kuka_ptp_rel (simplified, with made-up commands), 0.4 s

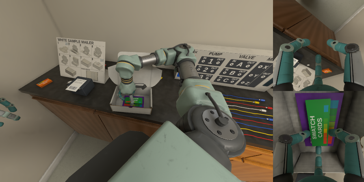R joints 93 57 -94 128 -123 106 113, 391 -257 35, 0 0 -100, -23 97 0, 52, tips 0 -33 146, 33 18 146, -28 16 146. L joints 101 41 -88 86 -113 109 112, 561 215 148, 6 -19 -98, -18 96 -19, 50, tips 0 33 146, 29 -16 147, -28 -17 146. Torso joints 404. Base. Head -41 46. Camera 87 -54 485, 52 -46 -72, -66 -75 0

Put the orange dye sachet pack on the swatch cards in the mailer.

R: GRIP(64.6)
R: SET_thumb({thumb_x 0.0, thumb_y -6.7, thumb_z 0.0})
R: SET_index({index_x 1.0, index_y 1.8, index_z 0.0})
R: SET_middle({middle_x -4.8, middle_y 2.3, middle_z 1.1})
